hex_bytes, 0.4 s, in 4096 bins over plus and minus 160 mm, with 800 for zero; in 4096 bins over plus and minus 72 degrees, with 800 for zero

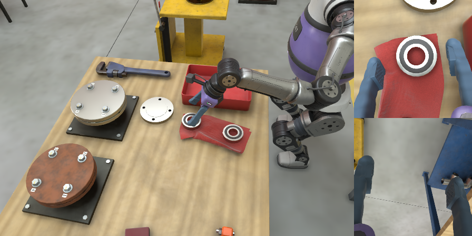R 260 608 1239, 0 100 0, -20 0 -98, 100. L 12 741 644, -52 85 4, 8 0 100, 86. Camera 809, -5 77 64, 100 6 0

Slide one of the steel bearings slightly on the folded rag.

8008008008008008000007AF7B440D7FC7FC7FA048
